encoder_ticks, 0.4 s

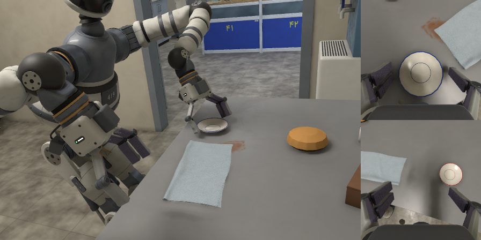R joints 163 93 61 109 -87 -79 1, 425 -431 131, 46 14 -88, 28 -96 0, 120. L joints 131 24 66 123 -120 -62 81, 432 17 19, 47 -20 -86, -46 -88 -5, 120. Torso joints 357. Camera 705 -815 446, -38 83 -42, 92 36 -12
3902,3106,2738,3291,1063,1149,2062,120,3541,2321,2804,3447,683,1339,2973,120,357

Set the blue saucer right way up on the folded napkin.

3902,3106,2738,3291,1063,1149,2062,120,3542,2323,2803,3449,682,1340,2972,90,357
